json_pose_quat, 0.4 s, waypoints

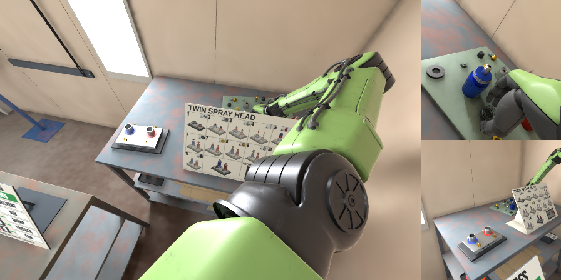R 340 -621 873, 0 0 -100, 85 -53 0, 36, tips 15 21 124, 23 72 125, 6 72 125, -10 40 66. Base. Head -45 55. Camera 101 -52 1523, 41 -40 -82, -71 -71 0
{"arm": {"position": [0.340, -0.621, 0.873], "rotation": [0.001, 0.875, 0.484, 0.001], "gripper": 0.036, "thumb": [0.015, 0.021, 0.124], "index": [0.023, 0.072, 0.125], "middle": [0.006, 0.072, 0.125], "ring": [-0.010, 0.040, 0.066]}, "base": [0.000, 0.000, 0.000], "head": [-0.783, 0.960]}

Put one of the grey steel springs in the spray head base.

{"arm": {"position": [0.340, -0.621, 0.871], "gripper": 0.037, "index": [0.023, 0.073, 0.125], "middle": [0.006, 0.073, 0.125]}}
